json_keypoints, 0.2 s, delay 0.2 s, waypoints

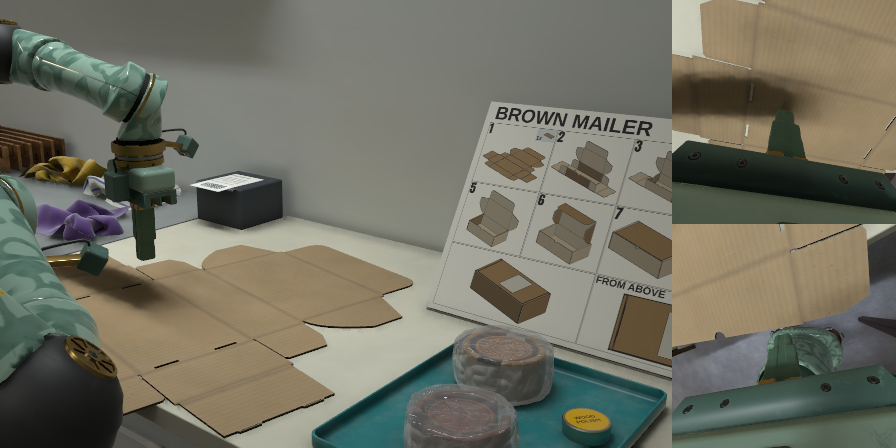R 309 -68 800, 19 28 -94, 18 -95 -24, 0. L 485 150 852, 0 0 -100, 19 -98 0, 0. Base. Camera 220 -890 1196, 46 84 -28, 88 -47 0
{"right": {"points": [285.9, -101.5, 913.1, 307.0, -58.8, 802.5, 310.6, -77.9, 797.6]}, "left": {"points": [484.7, 150.0, 971.9, 486.4, 139.9, 851.9, 482.7, 159.6, 851.9]}, "base": [0.0, 0.0, 0.000]}

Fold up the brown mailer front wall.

{"right": {"points": [275.3, -101.1, 887.1, 307.0, -54.4, 780.7, 310.8, -73.3, 775.4]}, "left": {"points": [483.3, 148.3, 927.9, 485.5, 138.2, 807.9, 481.8, 157.8, 807.8]}, "base": [-0.1, -0.2, 0.000]}
